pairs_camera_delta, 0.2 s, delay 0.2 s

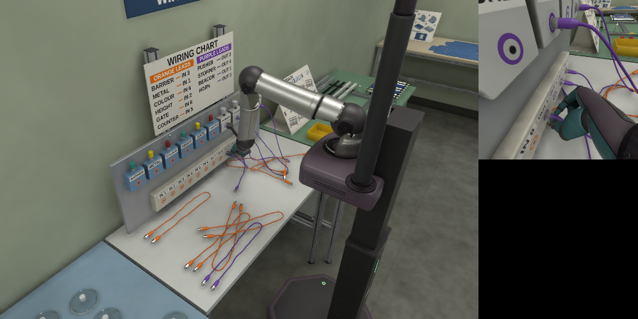R -36 -28 1728, -56 51 65, 54 -37 75, 1, tips 18 36 123, 16 58 125, 6 45 62, -10 43 55, -22 42 51. Base. Camera 1055, 0 -82 -58

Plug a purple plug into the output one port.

position x=-3 y=+0 z=+1 rotation rx=+0.1 ry=-0.2 rz=+0.1 grip=+5 thumb thumb_x=+0 thumb_y=-3 thumb_z=+0 index index_x=+0 index_y=+3 index_z=+0 middle middle_x=+0 middle_y=+0 middle_z=+0 ring ring_x=+0 ring_y=+0 ring_z=+0 little little_x=+0 little_y=+0 little_z=+0 | base forward=+0 left=+0 turn_left=+0.0
